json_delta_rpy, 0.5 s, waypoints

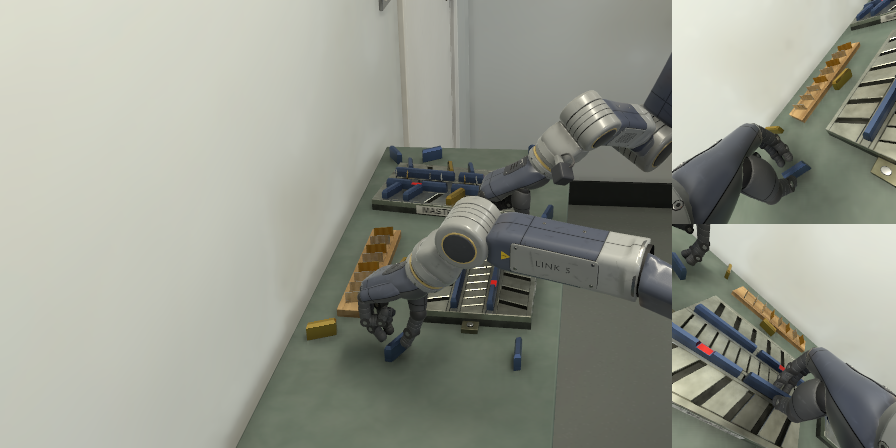R 434 9 48, 7 -7 -99, 100 -3 8, 5, tips 15 36 125, 24 55 126, 6 56 125, -11 43 56, -22 42 51. L 550 292 38, 7 -3 -100, -91 40 -8, 19, tips 15 -29 125, 24 -63 126, 6 -63 126, -10 -40 66, -21 -39 59. Base. Camera 305 1344 759, 26 -85 -45, -97 -25 -8

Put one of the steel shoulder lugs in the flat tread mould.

{"right": {"position": {"x": 0.9, "y": 1.7, "z": -6.9}, "rotation": {"roll": 2.1, "pitch": -0.4, "yaw": 0.8}, "grip": 0.00, "thumb": {"thumb_x": 2.5, "thumb_y": 13.2, "thumb_z": -4.1}, "index": {"index_x": -1.7, "index_y": -7.7, "index_z": -2.7}, "middle": {"middle_x": -0.2, "middle_y": -5.9, "middle_z": -2.8}, "ring": {"ring_x": -0.2, "ring_y": 0.3, "ring_z": -0.4}, "little": {"little_x": 0.4, "little_y": 0.0, "little_z": 0.0}}, "left": {"position": {"x": -1.0, "y": -3.7, "z": -13.5}, "grip": 0.00, "thumb": {"thumb_x": 0.1, "thumb_y": -9.5, "thumb_z": 0.1}, "index": {"index_x": 0.1, "index_y": 10.7, "index_z": 0.2}, "middle": {"middle_x": 0.0, "middle_y": 9.8, "middle_z": 0.2}, "ring": {"ring_x": -0.1, "ring_y": 0.0, "ring_z": -0.2}, "little": {"little_x": 0.3, "little_y": 0.0, "little_z": 0.0}}, "base": {"forward": -0.1, "left": 0.1, "turn_left": 0.0}}
